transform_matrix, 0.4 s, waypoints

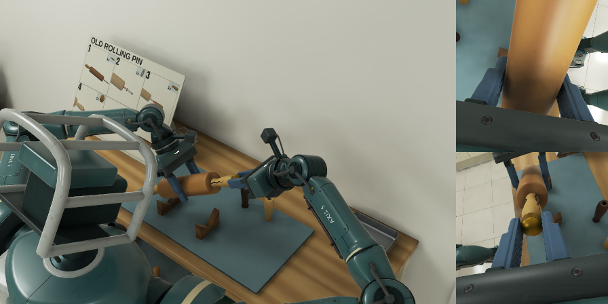R 439 -88 1126, 13 81 -57, 98 -18 -3, 23. L 463 58 1008, -8 -57 -82, -99 15 -1, 54. Base. Camera -371 -533 1957, 67 39 -63, 50 -87 -1
right matrix: 0.133 0.982 0.132 0.439 0.560 -0.185 0.808 -0.088 0.818 -0.033 -0.574 1.126; gripper: 0.023
left matrix: -0.131 -0.988 -0.082 0.463 -0.810 0.155 -0.566 0.058 0.571 -0.008 -0.821 1.008; gripper: 0.054
base: 0.000 0.000 0.000

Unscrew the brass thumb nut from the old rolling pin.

right matrix: -0.339 0.932 0.131 0.439 0.579 0.097 0.810 -0.088 0.742 0.350 -0.572 1.126; gripper: 0.000
left matrix: -0.128 -0.988 -0.090 0.463 -0.809 0.156 -0.567 0.059 0.574 0.000 -0.819 1.009; gripper: 0.044
